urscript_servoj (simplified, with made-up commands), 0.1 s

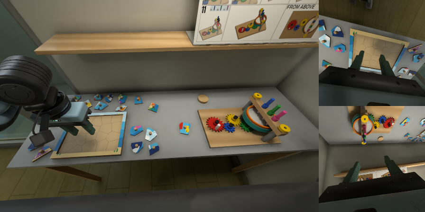R joints 116 118 -56 130 114 -65 -3, 362 -451 1075, 67 24 -71, -34 94 0, 70. L joints 107 57 -69 131 90 -102 73, 393 238 892, 0 0 -100, 0 100 0, 45. Torso joints 344. Base. Head -3 52. Camera 210 -4 1238, 62 -3 -78, -5 -100 0
right: servoj([2.0267, 2.0545, -0.9725, 2.2736, 1.9862, -1.1404, -0.0439])
right: rq_move(92)
left: servoj([1.8740, 0.9991, -1.2034, 2.2944, 1.5750, -1.7760, 1.2729])
left: rq_move(150)
set_torso([0.344])
set_base([0.000, 0.000, 0.0000])
set_head([-0.0502, 0.8989])

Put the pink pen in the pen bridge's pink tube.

right: servoj([2.0292, 2.0358, -0.8667, 2.2361, 2.0411, -1.2328, -0.0247])
set_head([-0.0522, 0.8991])
